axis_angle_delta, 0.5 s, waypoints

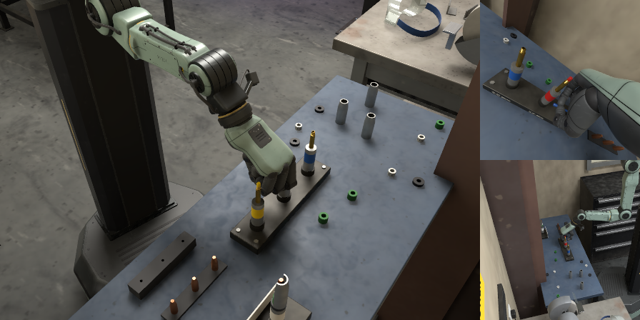R 531 74 68, 1 0 -100, 98 21 1, 0, tips 22 46 128, 26 63 130, 8 53 79, -14 50 70. Base. Camera 1004 -349 767, -57 42 -70, 60 80 0

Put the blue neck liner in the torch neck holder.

position: 0.1 0.0 1.3; rotation: 0.04 1.00 0.05 0.1; gripper: 0.0; thumb: 0.0 0.3 -0.1; index: 0.1 -0.3 -0.2; middle: 0.0 0.0 0.0; ring: 0.0 0.1 -0.1
